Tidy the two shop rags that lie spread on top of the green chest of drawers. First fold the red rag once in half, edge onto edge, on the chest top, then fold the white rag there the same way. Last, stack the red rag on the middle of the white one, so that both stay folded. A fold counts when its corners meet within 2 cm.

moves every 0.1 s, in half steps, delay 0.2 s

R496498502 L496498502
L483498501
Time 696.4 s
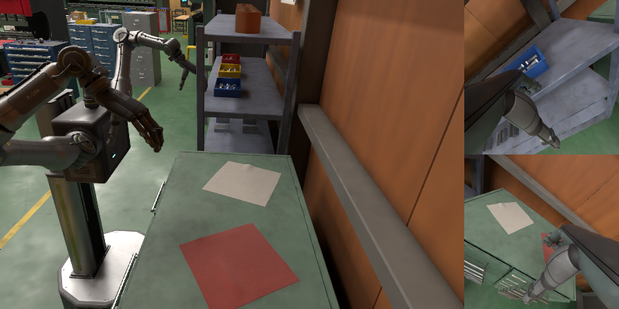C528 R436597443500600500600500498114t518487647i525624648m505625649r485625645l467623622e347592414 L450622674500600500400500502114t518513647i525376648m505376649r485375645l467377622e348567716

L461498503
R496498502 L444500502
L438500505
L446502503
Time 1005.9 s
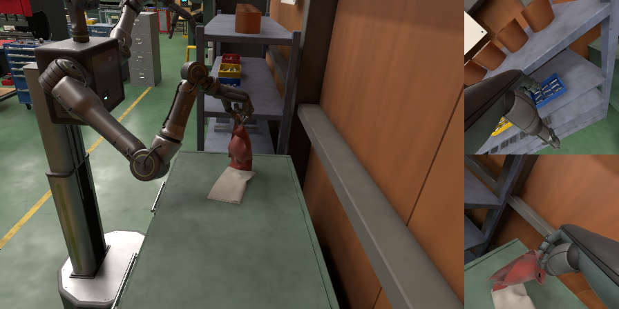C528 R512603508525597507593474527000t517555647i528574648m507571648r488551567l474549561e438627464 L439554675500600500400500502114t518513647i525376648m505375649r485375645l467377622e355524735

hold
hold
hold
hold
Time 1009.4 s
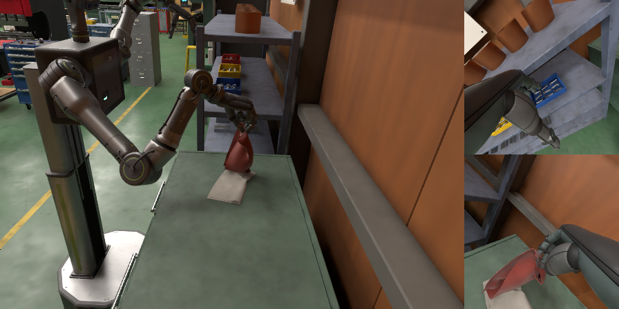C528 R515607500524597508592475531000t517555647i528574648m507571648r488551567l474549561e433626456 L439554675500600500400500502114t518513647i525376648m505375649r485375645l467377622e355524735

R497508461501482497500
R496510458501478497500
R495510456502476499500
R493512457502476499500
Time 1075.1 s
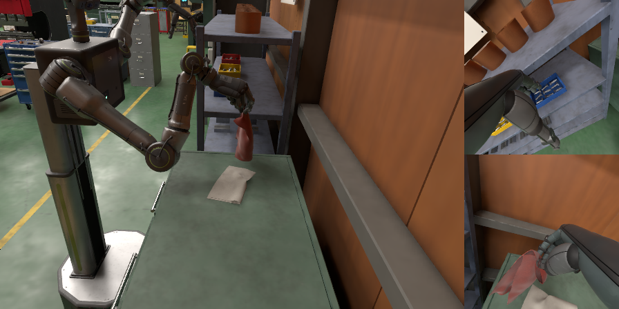C528 R514595518533591524593474474000t517555647i528574648m507571648r488551567l474549561e445629483 L439554675500600500400500502114t518513647i525376648m505375649r485375645l467377622e354523735

hold
hold
hold
hold
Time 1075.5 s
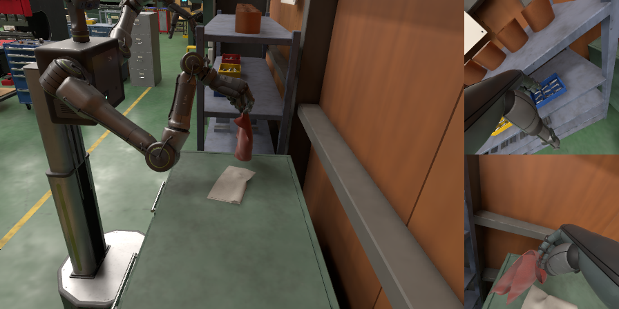C528 R514595518533591524593474474000t517555647i528574648m507571648r488551567l474549561e445629483 L439554675500600500400500502114t518513647i525376648m505375649r485375645l467377622e354523735

R496498497497498499500
R496498497493494499500
R495500498487490500500
R495500498482484500500
R493500499478482501500
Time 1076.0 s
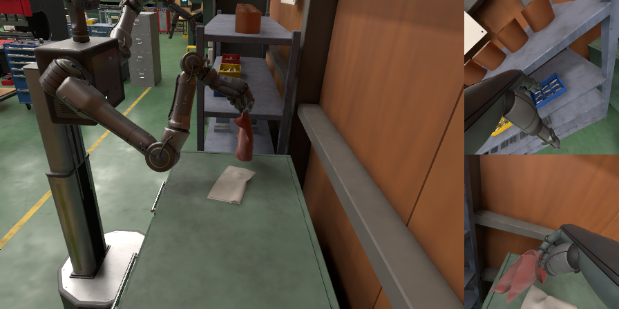C528 R514595518532592523593473475000t517555647i528574648m507571648r488551567l474549561e445629483 L439554675500600500400500502114t518513647i525376648m505375649r485375645l467377622e354523735

R493500499478480499500
R492500497478482499500
R492502497478482499500
R492500497478482499500
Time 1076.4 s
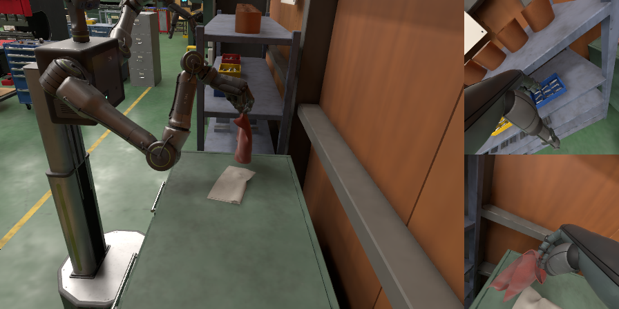C528 R513595518530594515595471488000t517555647i528574648m507571648r488551567l474549561e445628484 L439554675500600500400500502114t518513647i525376648m505375649r485375645l467377622e354523735

R492502497480482500500
R493500499485484501500
R495500498489490501500
R496498497493494499500
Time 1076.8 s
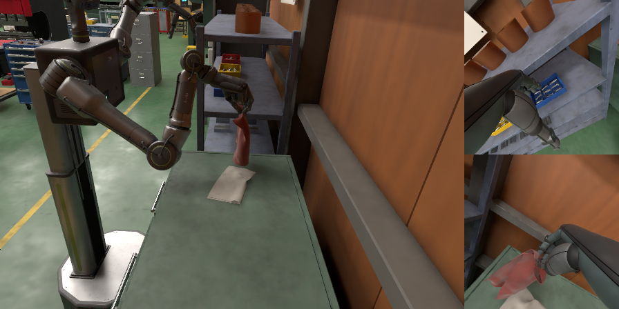C528 R512596518529595506596470501000t517555647i528574648m507571648r488551567l474549561e446627485 L439554675500600500400500502114t518513647i525376648m505375649r485375645l467377622e354523735

hold
hold
R496500497
hold
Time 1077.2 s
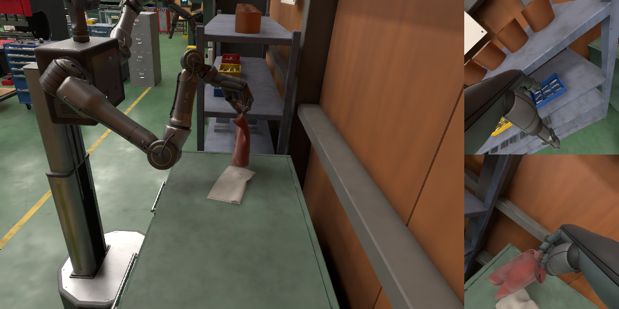C528 R512596518529596502595471508000t517555647i528574648m507571648r488551567l474549561e446627485 L439554675500600500400500502114t518513647i525376648m505375649r485375645l467377622e354523735

hold
R496498497
hold
hold
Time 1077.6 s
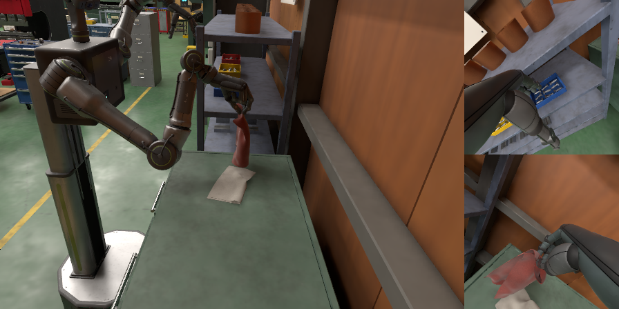C528 R512596518529596502595471508000t517555647i528574648m507571648r488551567l474549561e446627485 L439554675500600500400500502114t518513647i525376648m505375649r485375645l467377622e354523735

hold
hold
hold
hold
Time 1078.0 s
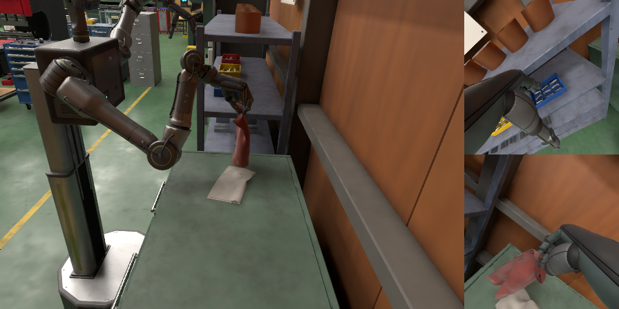C528 R512596518529596502595471508000t517555647i528574648m507571648r488551567l474549561e446627485 L439554675500600500400500502114t518513647i525376648m505375649r485375645l467377622e354523735

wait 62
R497506495
R500514491
R503518483501498502500
R506518475
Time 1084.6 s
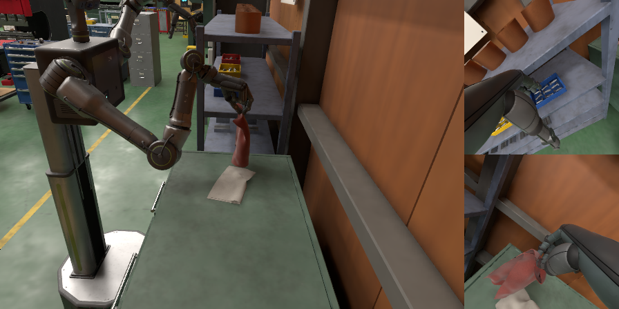C528 R512596518529596502595471508000t517555647i528574648m507571648r488551567l474549561e446627485 L439554675500600500400500502114t518513647i525376648m505375649r485375645l467377622e354523735

R508514470501496502500
R508514465501496502500
R508514465501494502500
R509514467501494502500
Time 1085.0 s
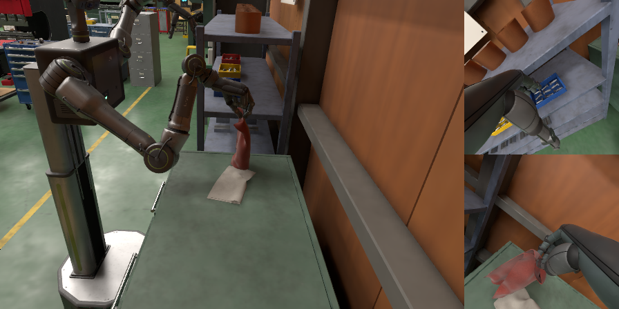C528 R513599515528596503595472509000t517555647i528574648m507571648r488551567l474549561e444629481 L439554675500600500400500502114t518513647i525376648m505375649r485375645l467377622e354523735

R512516470501494502500
R511518473501494502500
R511518477501496502500
R508514483501496502500
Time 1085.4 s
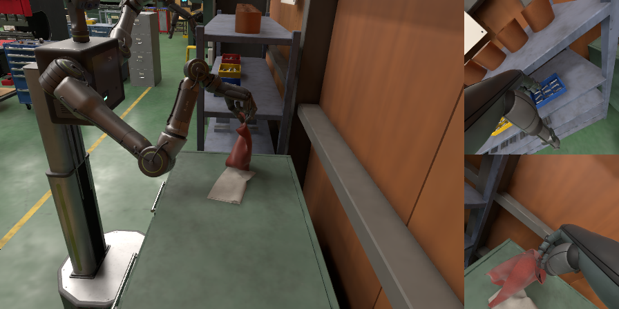C528 R515602509527596504595473512000t517555647i528574648m507571648r488551567l474549561e441629474 L439554675500600500400500502114t518513647i525376648m505375649r485375645l467377622e355524735

R504506489
hold
hold
hold
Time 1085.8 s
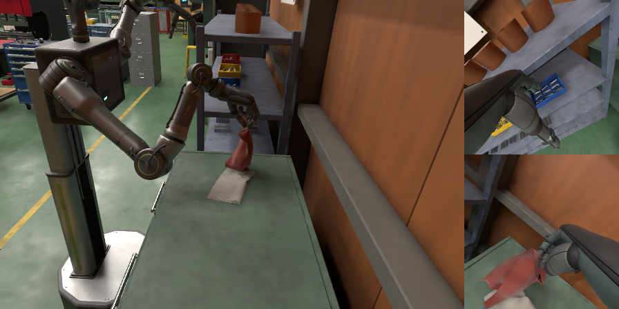C528 R517605507525597505596474514000t517555647i528574648m507571648r488551567l474549561e440629470 L439554675500600500400500502114t518513647i525376648m505375649r485375645l467377622e355524735

hold
hold
hold
hold
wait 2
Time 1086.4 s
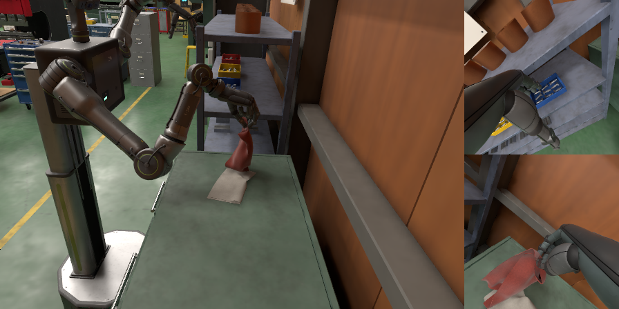C528 R517605506525597505595474515000t517555647i528574648m507571648r488551567l474549561e440629470 L439554675500600500400500502114t518513647i525376648m505375649r485375645l467377622e355523735

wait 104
R494502492498496501500
R491508485498492501500
R488512475497488499500
R486516469499486498500
R484516466499484498500
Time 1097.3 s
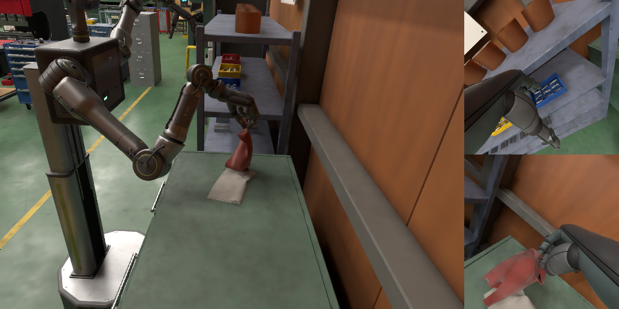C528 R516606506525597504595475517000t517555647i528574648m507571648r488551567l474549561e439629469 L439554675500600500400500502114t518513647i525376648m505375649r485375645l467377622e355524735

R482516466500482500500
R483514468502480499500
R483514468503480501500
R485510474502482499500
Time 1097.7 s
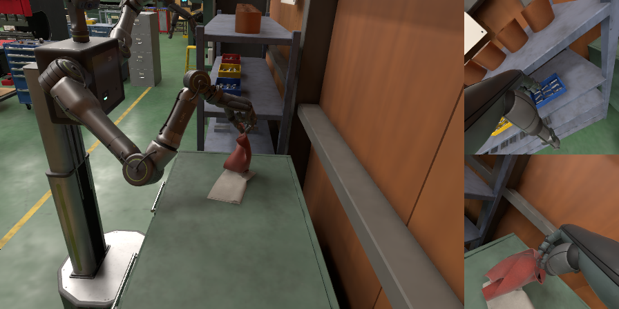C528 R514609500525597506593474527000t517555647i528574648m507571648r488551567l474549561e434629460 L439554675500600500400500502114t518513647i525376648m505375649r485375645l467377622e355524735

R487508477500488500500
R491502486500492500500
hold
hold
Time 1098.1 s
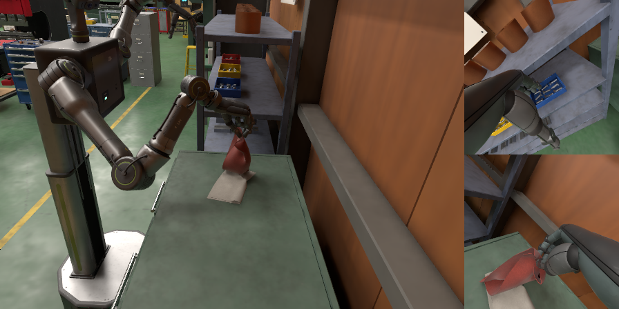C528 R512611497525597508590474535000t517555647i528574648m507571648r488551567l474549561e429628451 L439554674500600500400500502114t518513647i525376648m505375649r485375645l467377622e355524735

hold
hold
hold
hold
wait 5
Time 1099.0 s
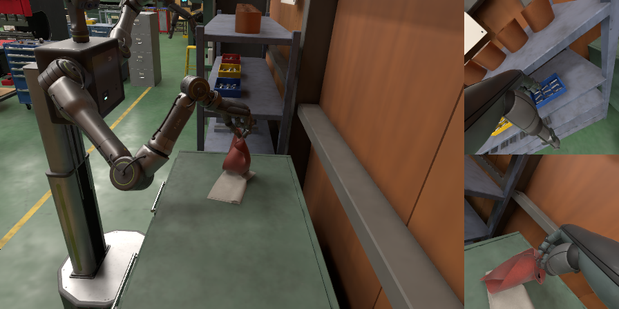C528 R512611496524597509590474536000t517555647i528574648m507571648r488551567l474549561e428628450 L439554675500600500400500502114t518513647i525376648m505375649r485375645l467377622e354523735

hold
hold
hold
hold
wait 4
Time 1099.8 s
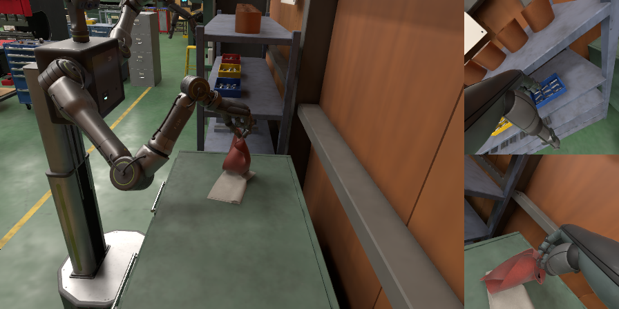C528 R512611496524597509590474536000t517555647i528574648m507571648r488551567l474549561e428628450 L439554675500600500400500502114t518513647i525376648m505375649r485375645l467377622e354523735

hold
hold
hold
hold
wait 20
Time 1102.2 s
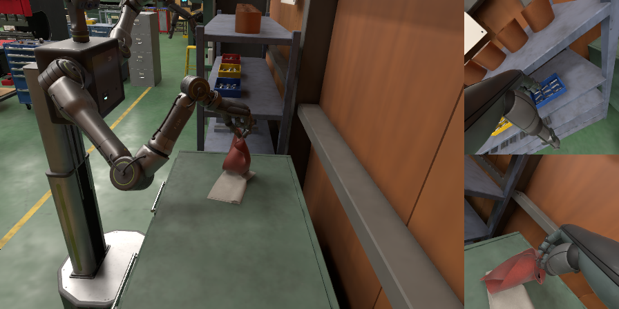C528 R512611496524597509590474536000t517555647i528574648m507571648r488551567l474549561e428628450 L439554675500600500400500502114t518513647i525376648m505375649r485375645l467377622e354523735

hold
hold
hold
hold
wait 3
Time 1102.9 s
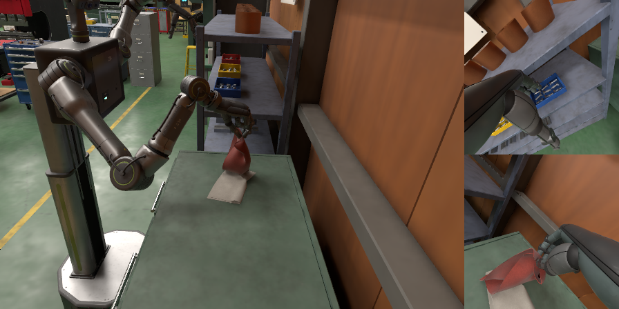C528 R512611496524597509590474536000t517555647i528574648m507571648r488551567l474549561e428628450 L439554675500600500400500502114t518513647i525376648m505375649r485375645l467377622e354523735

hold
hold
hold
hold
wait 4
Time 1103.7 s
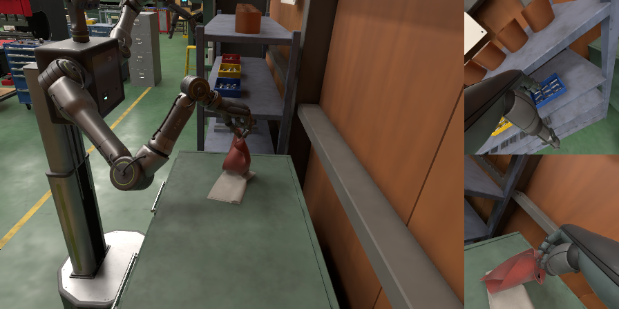C528 R512611496524597509590474536000t517555647i528574648m507571648r488551567l474549561e428628450 L439554675500600500400500502114t518513647i525376648m505375649r485375645l467377622e354523735

hold
hold
hold
hold
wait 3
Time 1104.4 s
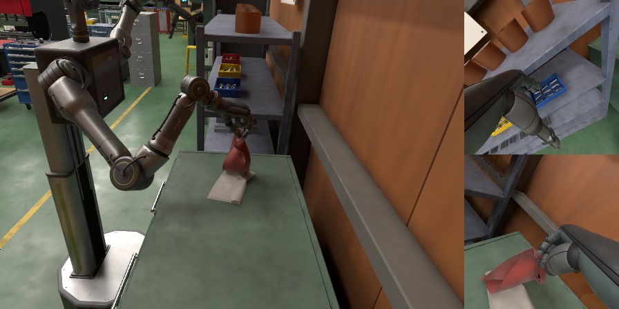C528 R512611496524597509590474536000t517555647i528574648m507571648r488551567l474549561e428628450 L439554675500600500400500502114t518513647i525376648m505375649r485375645l467377622e354523735

hold
hold
hold
hold
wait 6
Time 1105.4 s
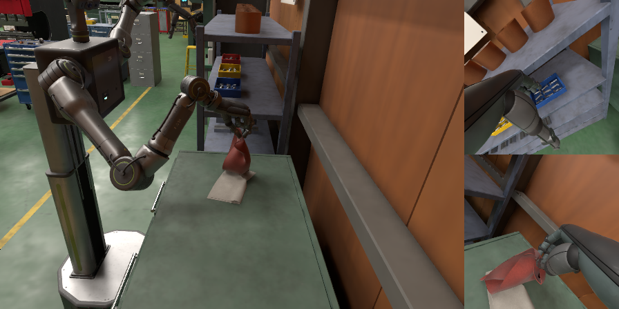C528 R512611496524597509590474536000t517555647i528574648m507571648r488551567l474549561e428628450 L439554675500600500400500502114t518513647i525376648m505375649r485375645l467377622e354523735

hold
hold
hold
hold
